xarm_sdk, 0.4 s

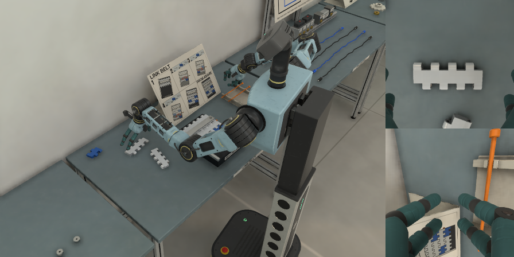R 479 -445 82, 57 -10 -82, -81 14 -57, 20, tips 19 -18 131, 19 18 131, -19 18 131, -19 -18 131. L 629 200 69, 28 -1 -96, -2 -100 0, 112, tips 19 79 123, 19 -79 123, -19 -79 123, -19 78 123. Base. Camera -336 1156 1327, 41 -62 -67, -83 -55 0
right.set_servo_cartesian([479.0, -445.1, 81.7, -144.9, 0.1, -99.9])
right.set_gripper_position(154)
right.move_thumb(18.6, -18.4, 131.3)
right.move_index(18.6, 18.1, 130.5)
right.move_middle(-18.6, 18.1, 131.5)
right.move_ring(-18.6, -18.2, 131.0)
left.set_servo_cartesian([629.1, 199.5, 68.7, 179.9, -16.0, -1.0])
left.set_gripper_position(850)
left.move_thumb(18.6, 79.2, 123.2)
left.move_index(18.6, -78.9, 123.1)
left.move_middle(-18.6, -78.9, 123.1)
left.move_ring(-18.6, 78.5, 123.1)
base.move(0.0, 0.0, 0.0)

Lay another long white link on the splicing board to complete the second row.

right.set_servo_cartesian([479.0, -445.0, 81.7, -145.0, 0.1, -99.9])
right.set_gripper_position(150)
right.move_thumb(18.6, -18.3, 131.3)
right.move_index(18.6, 18.2, 130.5)
right.move_middle(-18.6, 18.0, 131.5)
right.move_ring(-18.6, -17.4, 131.3)
left.set_servo_cartesian([645.6, 202.7, 23.2, 179.9, -16.1, -0.9])
left.move_thumb(18.6, 79.4, 122.9)
left.move_middle(-18.6, -78.9, 123.4)
left.move_ring(-18.6, 78.8, 123.0)
base.move(-0.1, 0.0, 0.0)
